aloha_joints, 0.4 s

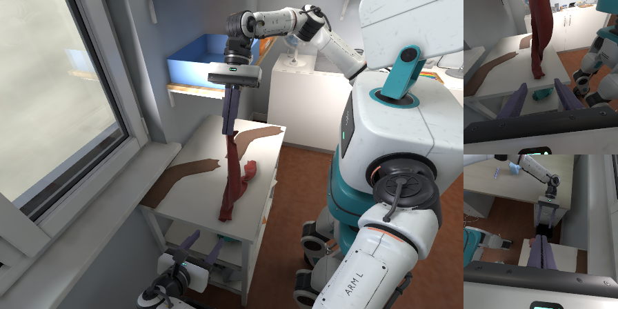R joints 124 12 -99 78 -42 67 -30, 440 113 1189, -3 53 -85, 100 5 0, 2. L joints 60 64 -82 70 -31 76 -108, 455 274 887, -2 -88 -47, -100 3 0, 69. Torso joints 375. Base. Camera 254 578 1545, 27 -70 -66, -94 -34 -2
[1.055, 1.119, -1.439, 1.222, -0.539, 1.323, -1.887, 0.54, 2.159, 0.212, -1.723, 1.365, -0.731, 1.176, -0.525, 0.01, 0.375, 0.000, 0.000, 0.000]

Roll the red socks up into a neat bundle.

[1.054, 1.119, -1.439, 1.222, -0.538, 1.323, -1.887, 0.54, 2.159, 0.212, -1.723, 1.365, -0.731, 1.176, -0.525, 0.04, 0.375, 0.000, 0.000, 0.000]
